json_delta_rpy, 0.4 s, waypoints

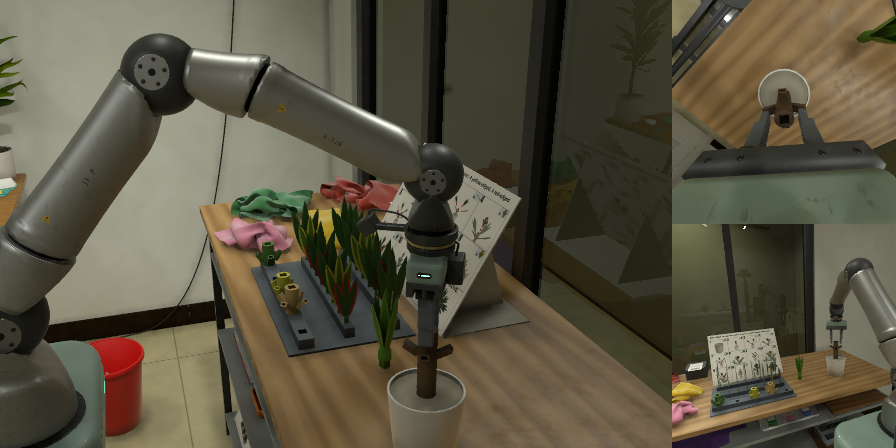R 592 -126 206, 0 0 -100, 53 85 0, 40. Base. Camera 230 -918 703, 26 89 -37, 96 -29 -2

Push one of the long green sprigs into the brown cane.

{"arm": {"position": {"x": 4.1, "y": 22.2, "z": 39.0}, "rotation": {"roll": -0.4, "pitch": -0.6, "yaw": 2.4}}, "base": {"forward": 0.0, "left": -0.2, "turn_left": 0.0}}
